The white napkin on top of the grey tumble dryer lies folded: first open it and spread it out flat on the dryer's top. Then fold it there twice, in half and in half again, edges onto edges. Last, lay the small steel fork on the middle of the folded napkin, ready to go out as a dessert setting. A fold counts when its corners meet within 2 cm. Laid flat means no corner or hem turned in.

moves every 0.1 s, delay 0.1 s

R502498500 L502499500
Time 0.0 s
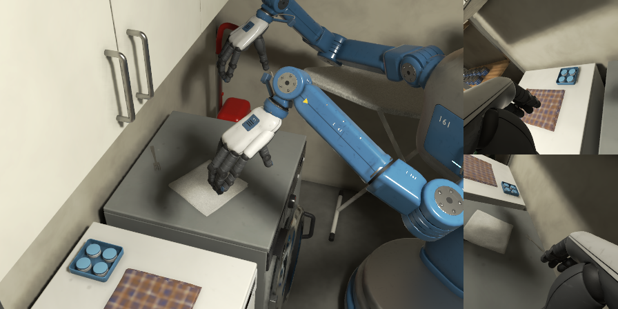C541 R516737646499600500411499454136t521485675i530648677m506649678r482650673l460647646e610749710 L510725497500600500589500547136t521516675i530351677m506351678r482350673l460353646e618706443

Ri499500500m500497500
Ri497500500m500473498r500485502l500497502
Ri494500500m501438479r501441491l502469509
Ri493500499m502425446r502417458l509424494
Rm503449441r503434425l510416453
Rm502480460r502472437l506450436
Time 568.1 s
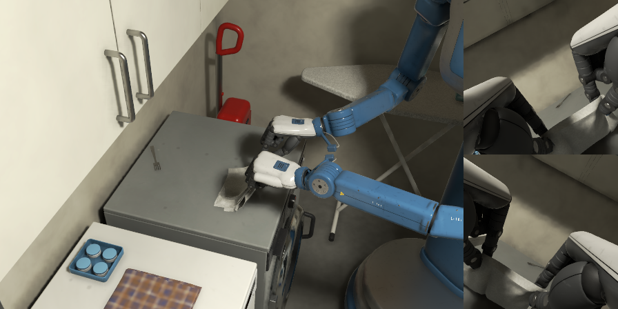C541 R530772568446584496417448518000t521554678i524574679m509564589r486562579l469560572e666750649 L520772539458584534578552466000t521447678i524426679m509436589r486439579l469440571e663728450

R488479504499499496500t502517495i503483494 L488478504498501496500
R487478504499499496500 L488478504498501496500t501481494i502518493
R487478504499499496500t502518494i502482493 L487477504499500496500
R487477503499499495500t501518494i501484494 L488478503499500496500t501482494i502516494
R486476505499498495500i502484494 L488476503498499495500t502480494i503520493
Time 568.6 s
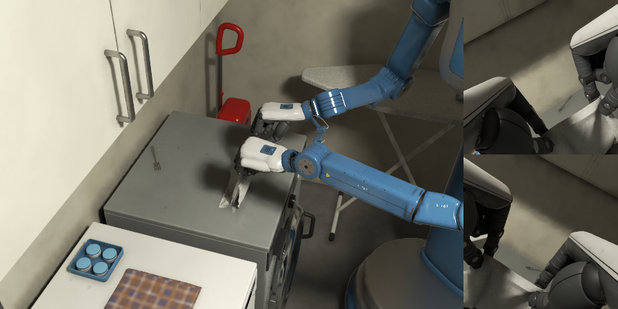C541 R522762571453588493413455518000t520553678i523573678m509564589r486562579l469560572e655750651 L513762542465588532582545465000t521447678i524426679m509436589r486439579l469440571e652720450

R484475505499496494500t502519494i503482493 L488475504498497494500t502481494i503518493
R484477506498494493500t503521493i504479492e463488514 L490476505498495493500i502518493e480486511
R486480505498492493500t503524492i504477491 L494481503498493493500t501482494i501516494e483489511
R489487504498490493500t503527490i504474489 L499487502498492493500t501480493i502520492e489496512
R493492503499489493500t503530489i504471488 L505493501498491493500t502477492i503523491e494501513
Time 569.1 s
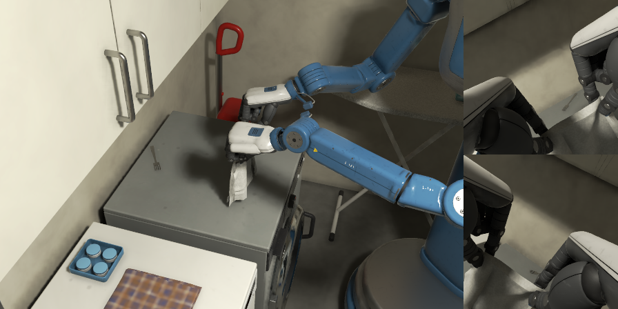C541 R514751573465593487406466510000t521553678i525573679m509564589r486562579l469560572e638745656 L508751544474593527590533471000t521447678i524426679m509436589r486439579l469440571e642713454

R494495503499487493500t503532488i504469486 L508495502498489493500t502475491i503525490
R494496503499485492500 L510497503498487493500t503472490i505528488
R493497504499484492500 L511498504499486493500t503469489i504530487
R492496504499482492500 L511498505499485493500t503468488i502531486
R492497504499481492500 L512498506499483492500
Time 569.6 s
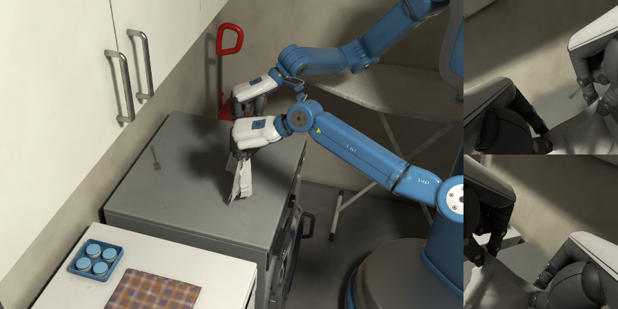C541 R511750575481596480403478487000t521553678i525572678m509564589r486562579l469560572e625734670 L511750544481596521597522490000t521447678i526427679m509436589r486439579l469440571e641716461

R492497503500481493500 L513498507500483492500e493503522
R493497502500481493500 L513498508501483493500e488493513
R493497501501481493500 L513499508501483493500e483484506
R493497501501482493500 L512498507501483493500e481482506
R495499501501483494500 L512499507501484493500e482483508
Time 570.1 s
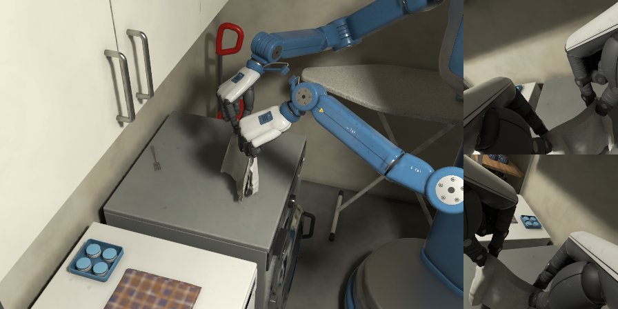C541 R507750576504598481413494450000t521553678i525572678m509564589r486562579l469560572e609717681 L518749548488597519596508525000t519447677i524427678m509436589r486439579l469440571e638716468

R496499500502484495500 L512499508502486493500e483484509
R496498500502485495500 L512498509502486494500e484484510
R498499499503485495500 L512499509503486494500e485485510
R498499499503485495500 L511499510503487494500e485485511
R499499499503485496500 L511500511503487495500e485485511
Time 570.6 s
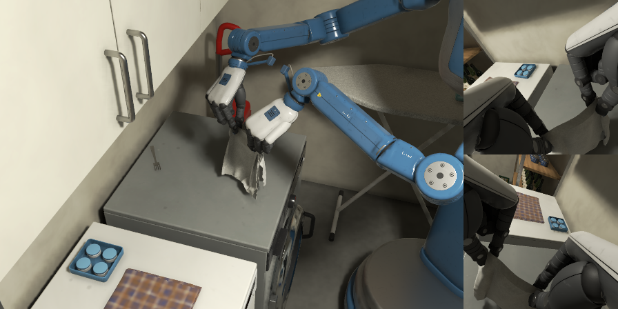C541 R505750577517598488430504429000t521553678i525572678m509564589r486562579l469560572e596709679 L523749552491597521587497549000t519447677i524427678m509436589r486439579l469440571e631709471

R499498499503485496500 L511500511503487495500e486485511
R501499499503486496500 L512500511503487496500e487486512
R501499499503487497500t504533487 L511499511503488496500e488486512
R502499500503487498500 L511500512503488496500e488487512
R502499500503487498500 L510499512503488497500e488487512
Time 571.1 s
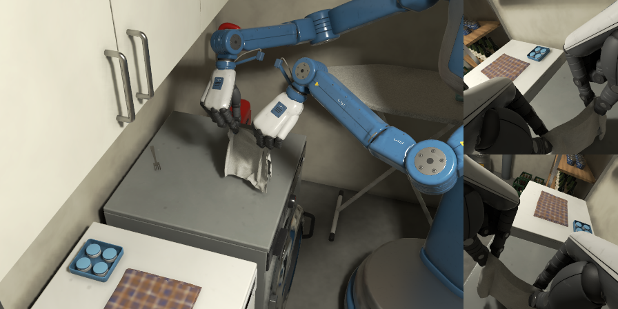C541 R505750577526597500452513413000t521553678i525572678m509564589r486562579l469560572e587706672 L529750558492596525572488568000t519447677i524427678m509436589r486439579l469440571e626703475

R502500500503488498500 L510500512503489497500e489487513
R502500500503489498500 L509501512503489497500e489486513
R503500501503489499500 L509501512503490498500e489486513
R504501501503489499500 L509501513502490498500e490487513
R504501501503490499500t503530489i504473488m500500499 L508500512502491498500e490486513
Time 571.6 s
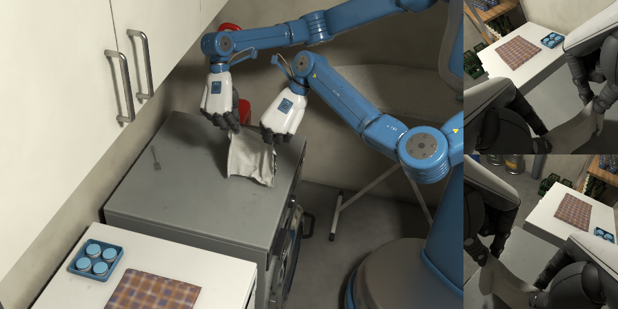C541 R505751579528595513476520405000t521553678i525572678m509564589r486562579l469560572e581704665 L533751566490595530553480582000t518447677i524427678m509436589r486439579l469440571e621697479

R504501501502491499500t502522493i502480492m500501499 L508501512502492499500e491488513
R503499501501494500500t502519494i502483494 L505500507501495499500e494491509
R503499500501498500500t503517495i503484494
hold
Lt505475491i504524490m500500499
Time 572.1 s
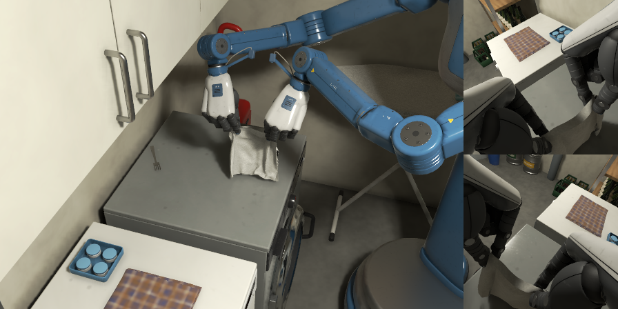C541 R506752579527595518486522403000t520554678i523573678m509565588r486562579l469560572e578703662 L535752570488595530544478587000t518447677i524427678m509436589r486439579l469440571e618692483

R501498500 Lt505482495i503517494
Lt504483495i502516494
hold
hold
hold
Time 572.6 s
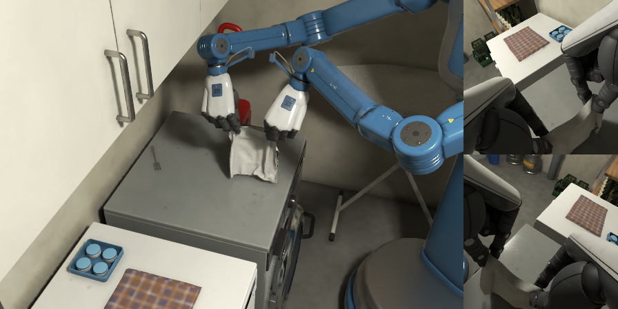C541 R506752579527594518486523404000t520554678i524574679m509565588r486562579l469560572e578703662 L535752570488595530545478587000t518448678i524428678m509436588r486439579l469440571e617692483

hold
Lm500500501
hold
hold
hold
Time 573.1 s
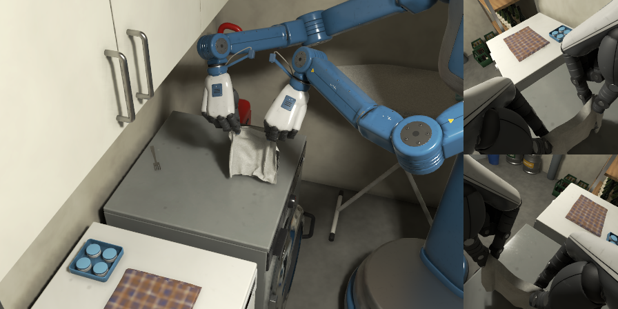C541 R506752579527594518486523404000t520554678i524574679m509565588r486562579l469560572e578703662 L535752570488595530545478587000t518448678i524428678m509436589r486439579l469440571e617692483

hold
R500501494 L501501494e497492496
R498504489 L500504488e496487489
R497506486 L498506484501500500500t505480494i503516494e498491488
R497507484 L497507484t505477493i504519493
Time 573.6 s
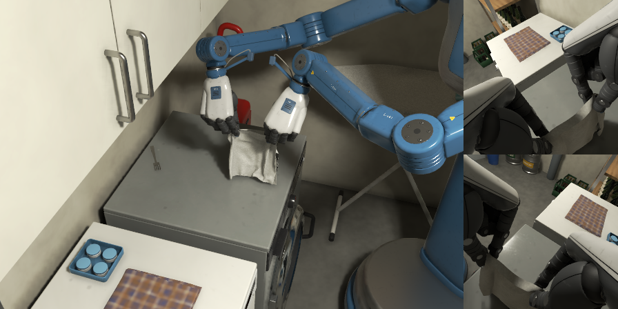C541 R505753577527594518486523404000t520554678i524574679m509565588r486562579l469560572e577703660 L535753567488595530545478587000t518448678i524428678m509436589r486439579l469440571e617689480

R497508484 L497507484t505479494i503517494
R497508484 L497508484t503482494i500515494
R497507484t503519494i503480493m500499501 L497508483
R498508484t503522492i503477491 L497508484i502515495
R497509484t503525491i504475490 L497509483
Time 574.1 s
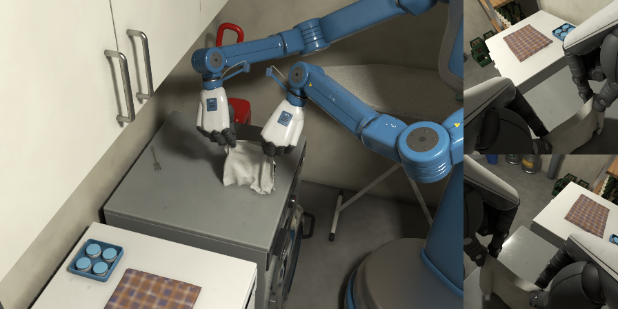C541 R502758568528594518486523404000t520554678i523574679m509564589r486562579l469560572e575705652 L532758559488594531545477586000t518449678i524429677m509436589r486439579l469440571e618690474

R497509484t503518494i503482493m500501499 L497510483
R497508484 L497509485
R498508486t503521493i503479492 L497508486e501499495
R498508488t503524492i504476491m500499501 L498508487
R499507490t503522493i504478492m500499500 L499506489t504480494i502516494
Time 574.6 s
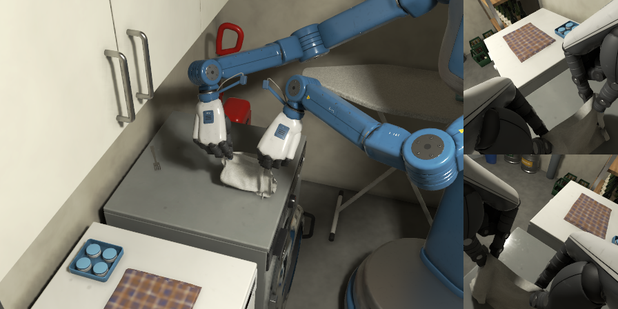C541 R500764560528594518486523404000t520554678i523573678m509565588r486562579l469560572e573707644 L529764550488594531545477587000t518448677i524428678m509436589r486439579l469440571e620692469

R500503494t502517494i502484494 L501504494t504482495i502515495
R501500497
Rt503517495
R502498500
Rm500500501
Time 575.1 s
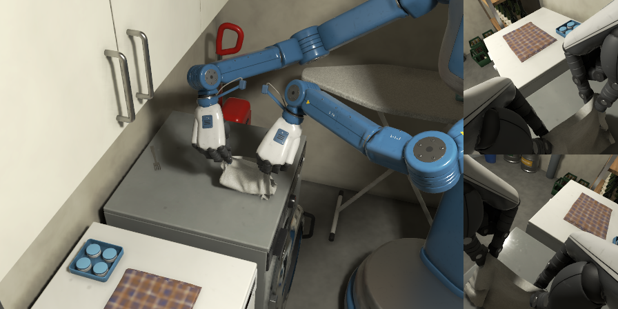C541 R499766558527594518486523404000t519554677i524573678m509564588r486562579l469560572e572708641 L529766549488594531545477586000t518449678i524429678m509436589r486439579l469440571e621692468

L501498499
hold
L501498499
hold
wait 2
R503490501499500500500 L502490501499500501500
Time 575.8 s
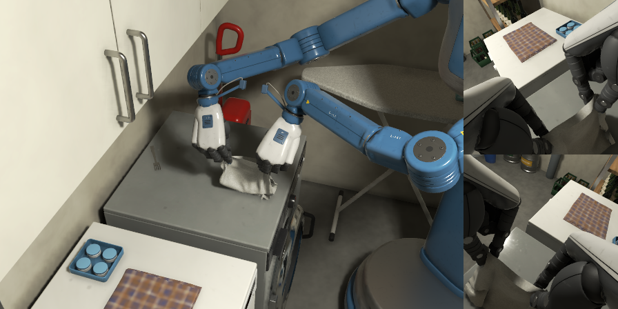C541 R499766558527595518486523404000t519554677i524573679m509564589r486562579l469560572e572708641 L529766548488594531545477587000t518449678i524429678m509436589r486439579l469440571e621692468

R503482502498501500500 L502482502498501501500
R503477503498502500500t504518494i503482493 L502477502497502501500t505480494i503516494
R504478504498502500500t504521493i503479492 L503479501497502500500t505477493i503519493
R504480504497503501500t504517495i502483494 L503480500497502501500t504481495i502514495e494487500
R504482503497504501500 L502482500497503501500t504478493i502517493
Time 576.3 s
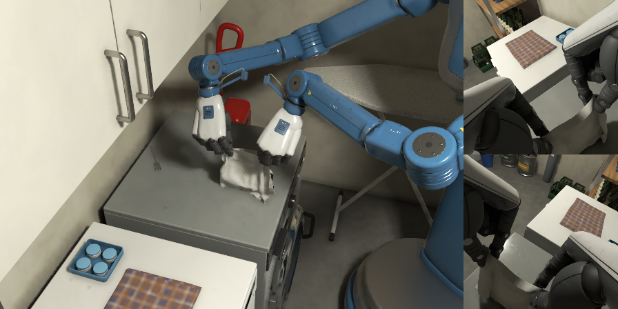C541 R500758559527595515484520403000t519554677i525573679m509564589r486562579l469560572e573707645 L529758549488595528547481586000t519449678i525429678m509436589r486439579l469440571e619689468

R504487502498504500500t504519494i503483493 L502487499497504500500t504481495i502515495
R504491503498505500500t504517494i502484494 L502492498498505500500
R505494503497507501500 L502495495498507501500
R507496503497509502500t504518494i502482493 L503495494497508502500
R508496504497511502500 L503495492497510502500t505482494i503518493
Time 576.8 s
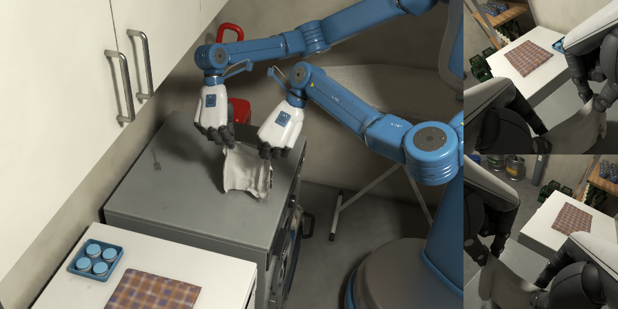C541 R501752560526596508476515404000t519554677i524573679m509564589r486562579l469560572e576707652 L530752548488596524553485584000t518447678i523427678m509436589r486439579l469440571e618684465

R510496505497513502500t504521493i503480492 L503495492497512502500t505479493i504521492
R511496505496515502500t505524492i504477491 L502496490497514502500t505482494i503518493
R513498505497516502500t505527491i505474489 L502497489497515502500t505479493i503521492e504490481
R514497504497517502500t505529490i505472488 L502497488497516503500t505476492i503523491e505489478
R516497503497518503500t505532488i504470486 L502497488498517503500t506473490i505526489e507490477
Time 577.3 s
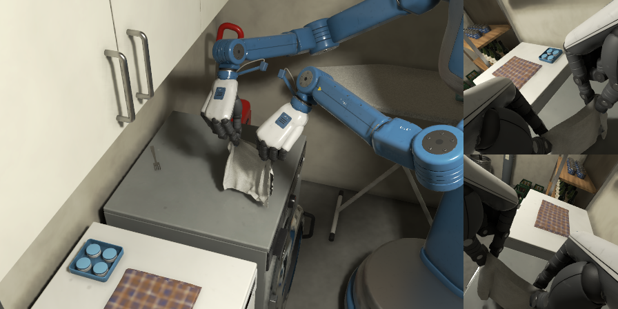C541 R506750562523597495451507413000t519554677i525572678m509564589r486562579l469560572e586711664 L530751543490598520573493569000t518447677i523427678m509436589r486439579l469440571e620680456

R517498503497519503500 L502497489498518503500t506470489i505528488
R518499502498518503500 L502497489498518503500t506467487i505530486
R518499502498517503500 L503498490499517504500
R518499502498517503500 L503498490499516504500t506468488
R519500501499516503500 L503499491499515504500e509493481
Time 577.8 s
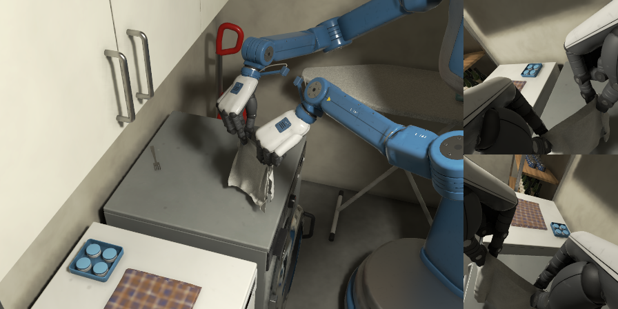C541 R514750563513598483424499435000t518554677i524573678m509564589r486562579l469560572e600715675 L530750537491598518591501542000t518447677i524427678m509436589r486439579l469440571e624675444

R520500500500515504500 L504499492500515504500
R521500499500515504500 L504498492500515504500
R522500497500515504500 L505499492500514504500
R523501497500515503500 L506500493500514504500
R523501497500515503500 L506500493500515504500
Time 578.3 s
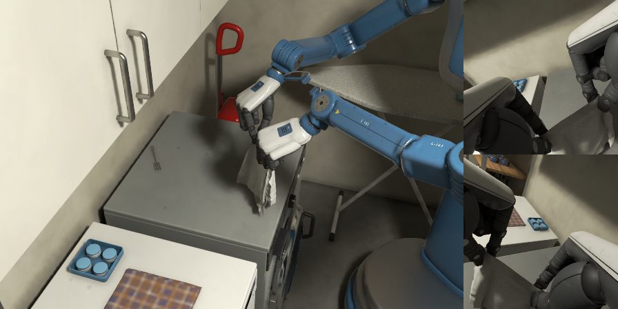C541 R523750563501597478408492461000t518554677i524573678m509564589r486562579l469560572e614723677 L532750534489598518599508514000t518447677i524427678m509436589r486439579l469440571e629671433

R523501496501515503500 L506499493500514504500e509490484
R524501495502514503500 L507499493501513503500e508491486
R524501494502514503500 L508500494501513503500e509492486
R524502494502513503500 L509501493501513503500e509493487
R523502494502511502500 L510500494501511503500
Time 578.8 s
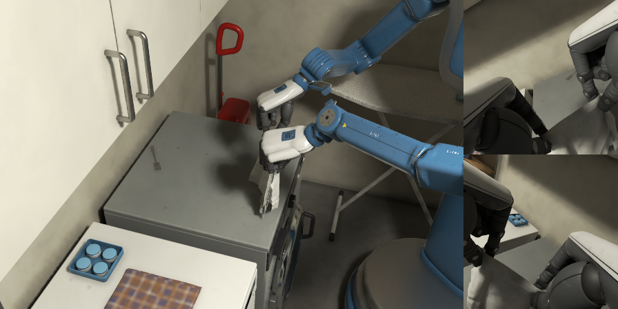C541 R534750561488597478402485488000t518554677i524573678m509564589r486562579l469560572e628735669 L534751531488597520598515488000t518447677i524427678m509436589r486439579l469440571e634667425

R523502493502510502500 L510499494501510502500
R522502493502510501500 L512501495501509501500
R522502493501509501500 L512502494501508501500
R523504493501508501500 L514504494501508501500
R524507492502507500500 L515505494501508501500
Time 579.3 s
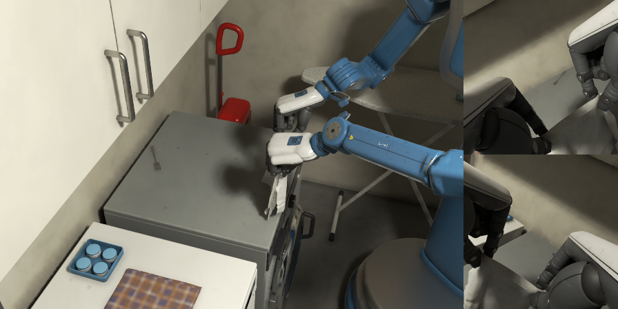C541 R544751559481596481402482506000t518554677i524572678m509564589r486562579l469560572e639744659 L539751528488597522594518471000t518447677i524427678m509436589r486439579l469440571e639664419

R524509492502506500500 L516507494501506500500
R522509493501505500500 L516509494501505500500
R519510494501504500500e511505492 L514511495500504500500
R515511495 L512511495500502500500
R511513497t506529489i505472488 L510512497t506471489i505528488
